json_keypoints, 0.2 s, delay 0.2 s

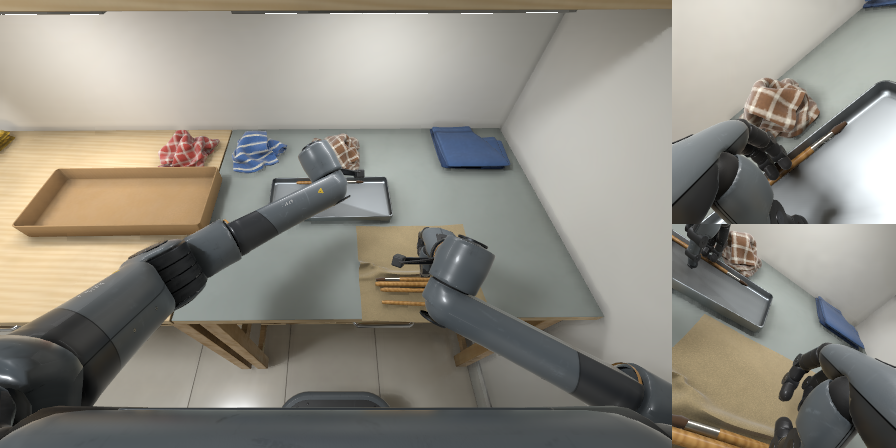R 427 -196 59, 0 0 -100, 97 -24 0, 7, tips 17 30 107, 25 63 109, 6 44 75, -13 40 67. L 684 19 29, 1 0 -100, -100 0 -1, 49, tips 16 -14 123, 27 -80 124, 6 -79 124, -13 -40 67. Base. Head 0 54. Camera 121 0 630, 58 0 -81, 0 -100 0
{"right": {"points": [427.1, -196.0, 179.3, 413.9, -192.6, 59.3, 440.1, -199.1, 59.3], "thumb": [17.3, 30.0, 107.1], "index": [25.4, 63.0, 109.0], "middle": [5.6, 43.9, 74.6], "ring": [-13.1, 40.2, 66.7]}, "left": {"points": [682.6, 18.7, 149.0, 649.6, 18.9, 28.6, 718.6, 18.9, 29.4], "thumb": [16.3, -13.6, 123.1], "index": [26.5, -79.7, 124.4], "middle": [5.6, -78.6, 124.2], "ring": [-13.1, -40.3, 66.5]}, "base": [0.0, 0.0, 0.000], "head": [0.000, 0.949]}

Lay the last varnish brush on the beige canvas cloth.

{"right": {"points": [428.3, -196.0, 178.9, 414.9, -192.5, 58.9, 441.3, -199.1, 58.8], "thumb": [17.2, 29.4, 107.1], "index": [25.7, 63.1, 109.0], "middle": [5.6, 43.9, 74.0], "ring": [-13.2, 40.1, 66.1]}, "left": {"points": [677.3, 19.5, 143.9, 641.5, 19.7, 24.0, 712.6, 19.7, 23.9], "thumb": [16.4, -13.6, 123.1], "index": [27.0, -79.5, 124.5], "middle": [5.6, -82.1, 125.5], "ring": [-13.1, -39.9, 66.1]}, "base": [0.1, 0.0, 0.000]}
